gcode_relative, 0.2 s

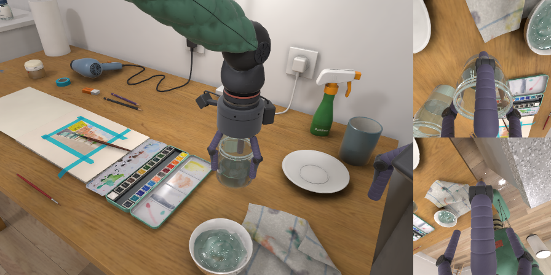R 551 -156 218, 0 0 -100, 0 -100 0, 102. L 659 137 82, 1 1 -100, -96 -29 -1, 76. Camera 246 -65 474, 68 45 -58, 55 -83 0

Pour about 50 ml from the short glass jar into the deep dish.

T1 G91 G1 X0.0 Y0.0 Z0.0 A0.0 B0.0 C0.0 S102.0
T2 G91 G1 X8.7 Y2.9 Z-17.8 A0.1 B0.4 C-0.3 S61.8
